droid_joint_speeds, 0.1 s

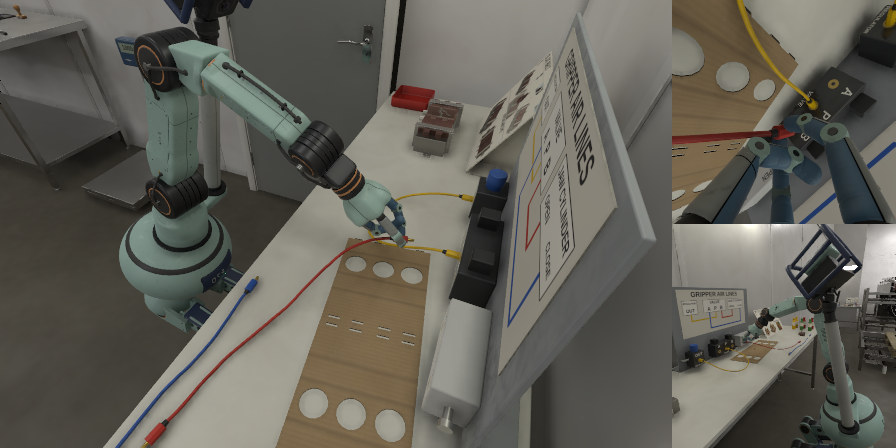R joints 9 -1 98 33 35 -45, 595 -15 113, 63 18 -75, 73 20 66, 20, tips 0 28 102, 12 1 145, -13 2 145. Torso joints 36. Base. Camera 678 -542 618, -29 68 -67, 92 40 1

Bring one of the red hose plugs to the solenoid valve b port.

[-0.23, 0.37, -0.49, -1.27, -0.19, 1.77, 0.96, 0.000, 0.000, 0.000, 0.000, 0.000, 0.000, 0.000, 0.000, 0.000, 0.000, 0.000, 0.000, 0.00]
